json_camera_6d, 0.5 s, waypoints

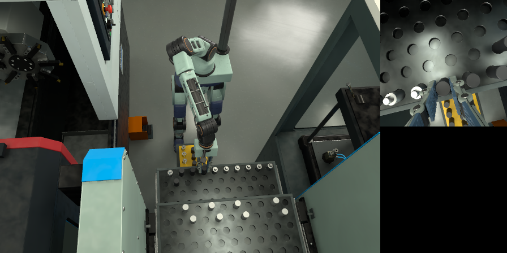R 65 194 1479, -1 68 73, -100 6 -7, 24. Base. Camera 1723, 4 -47 -88
{"arm": {"position": [0.065, 0.194, 1.479], "rotation": [0.094, 0.730, -0.677, -0.995, 0.062, -0.072], "gripper": 0.024}, "base": [0.000, 0.000, 0.000]}

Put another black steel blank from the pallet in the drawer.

{"arm": {"position": [0.066, 0.198, 1.488], "rotation": [0.094, 0.730, -0.677, -0.996, 0.062, -0.071], "gripper": 0.014}, "base": [0.000, 0.000, 0.000]}
